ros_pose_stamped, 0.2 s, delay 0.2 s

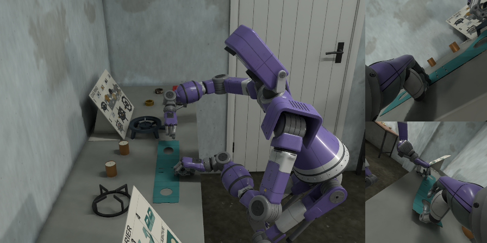R 521 -222 50, 0 28 -96, 0 96 28, 13, tips 17 29 105, 17 69 107, 6 44 74, -10 40 66. L 505 34 10, 66 -3 -75, -75 4 -66, 0, tips 21 -44 81, 21 -50 125, 6 -44 74, -10 -40 66. Base. Camera 471 1374 946, 0 -89 -45, -100 1 -3
right_pose: {position: {x: 0.5208, y: -0.2224, z: 0.0502}, orientation: {x: 0.002, y: -0.990, z: -0.142, w: 0.001}}
right_gripper: {position: 0.0126}
right_thumb: {thumb_x: 0.0170, thumb_y: 0.0288, thumb_z: 0.1050}
right_index: {index_x: 0.0171, index_y: 0.0691, index_z: 0.1075}
right_middle: {middle_x: 0.0060, middle_y: 0.0437, middle_z: 0.0742}
right_ring: {ring_x: -0.0102, ring_y: 0.0401, ring_z: 0.0665}
left_pose: {position: {x: 0.5050, y: 0.0337, z: 0.0099}, orientation: {x: -0.644, y: 0.679, z: -0.255, w: 0.242}}
left_gripper: {position: 0.0000}
left_thumb: {thumb_x: 0.0212, thumb_y: -0.0437, thumb_z: 0.0806}
left_index: {index_x: 0.0209, index_y: -0.0501, index_z: 0.1255}
left_middle: {middle_x: 0.0060, middle_y: -0.0438, middle_z: 0.0740}
left_ring: {ring_x: -0.0104, ring_y: -0.0403, ring_z: 0.0664}
base: {forward: 0.0000, left: 0.0000, turn_left: 0.000}

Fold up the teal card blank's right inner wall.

right_pose: {position: {x: 0.5221, y: -0.2205, z: 0.0150}, orientation: {x: 0.001, y: -0.982, z: -0.188, w: 0.002}}
right_gripper: {position: 0.0166}
right_thumb: {thumb_x: 0.0170, thumb_y: 0.0248, thumb_z: 0.1060}
right_index: {index_x: 0.0170, index_y: 0.0688, index_z: 0.1076}
right_middle: {middle_x: 0.0059, middle_y: 0.0438, middle_z: 0.0737}
right_ring: {ring_x: -0.0102, ring_y: 0.0401, ring_z: 0.0659}
left_pose: {position: {x: 0.5042, y: 0.0315, z: -0.0013}, orientation: {x: -0.645, y: 0.684, z: -0.248, w: 0.236}}
left_thumb: {thumb_x: 0.0211, thumb_y: -0.0442, thumb_z: 0.0808}
left_index: {index_x: 0.0203, index_y: -0.0341, index_z: 0.1183}
left_middle: {middle_x: 0.0063, middle_y: -0.0434, middle_z: 0.0744}
left_ring: {ring_x: -0.0104, ring_y: -0.0403, ring_z: 0.0663}
